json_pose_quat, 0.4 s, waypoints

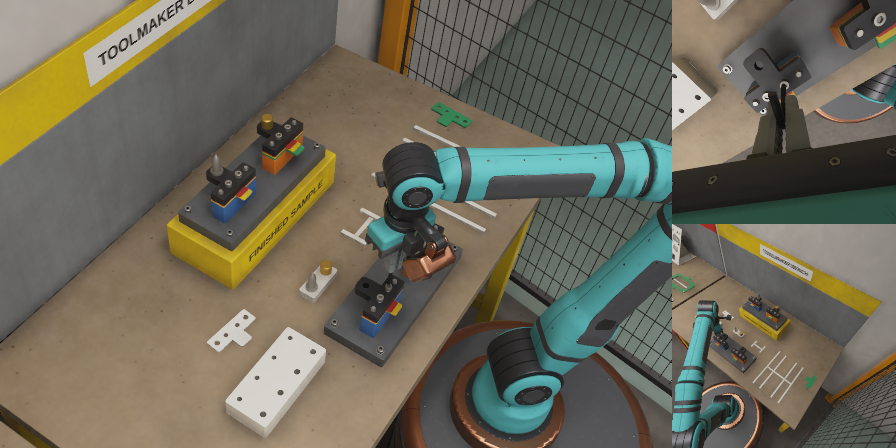R 350 166 173, 2 -1 -100, -52 -86 0, 6. Camera 147 1043 1292, 22 -62 -76, -91 -41 7
{"arm": {"position": [0.350, 0.166, 0.173], "rotation": [0.003, 0.964, -0.267, 0.012], "gripper": 0.006}}

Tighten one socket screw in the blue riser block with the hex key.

{"arm": {"position": [0.349, 0.166, 0.170], "gripper": 0.000}}
